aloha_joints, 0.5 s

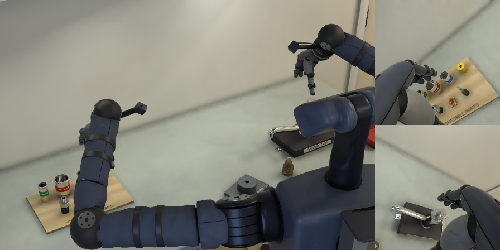R joints 102 34 -75 84 -110 89 -132, 636 -158 1171, -1 0 -100, 100 0 -1, 96, tips 15 -12 123, 21 106 124, 4 106 125, -13 107 122, -28 104 102. L joints 61 76 -38 100 67 -83 32, 532 477 1082, 0 0 -100, -96 -27 0, 96, tips 15 12 123, 21 -106 124, 4 -106 125, -13 -107 122, -28 -104 102. Torso joints 679. Camera -918 562 2101, 82 -19 -54, -23 -97 -1
[1.067, 1.335, -0.665, 1.747, 1.170, -1.456, 0.564, 1.00, 0.015, 0.012, 0.123, 0.021, -0.106, 0.124, 0.004, -0.106, 0.125, -0.013, -0.107, 0.122, -0.028, -0.104, 0.102, 1.782, 0.586, -1.306, 1.469, -1.924, 1.551, -2.304, 1.00, 0.015, -0.012, 0.123, 0.021, 0.106, 0.124, 0.004, 0.106, 0.125, -0.013, 0.107, 0.122, -0.028, 0.104, 0.102, 0.679]

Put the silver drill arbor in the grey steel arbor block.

[0.944, 1.325, -0.704, 1.481, 1.078, -1.253, 0.541, 1.00, 0.015, 0.012, 0.123, 0.021, -0.106, 0.124, 0.004, -0.106, 0.125, -0.013, -0.107, 0.122, -0.028, -0.104, 0.102, 1.781, 0.586, -1.307, 1.459, -1.929, 1.543, -2.311, 1.00, 0.015, -0.012, 0.123, 0.021, 0.106, 0.124, 0.004, 0.106, 0.125, -0.013, 0.107, 0.122, -0.028, 0.104, 0.102, 0.679]
